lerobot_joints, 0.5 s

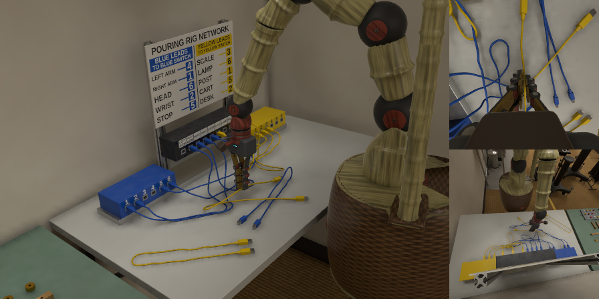R joints 4 16 37 104 0 23 111, 498 -36 55, 0 0 -100, -91 42 0, 4. Torso joints 252. Base. Camera -66 1212 864, 40 -80 -44, -90 -42 -6
{"j1.pos": 4.4, "j2.pos": 16.0, "j3.pos": 37.3, "j4.pos": 103.7, "j5.pos": -0.4, "j6.pos": 23.0, "j7.pos": 110.9, "grip.pos": 3, "t1.pos": 252.0, "forward.pos": 0.0, "left.pos": 0.0, "turn_left.pos": 0.0}

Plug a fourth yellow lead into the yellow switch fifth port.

{"j1.pos": 4.0, "j2.pos": 19.4, "j3.pos": 35.7, "j4.pos": 104.2, "j5.pos": -0.3, "j6.pos": 20.5, "j7.pos": 111.3, "grip.pos": 0, "t1.pos": 252.0, "forward.pos": 0.0, "left.pos": 0.0, "turn_left.pos": 0.0}
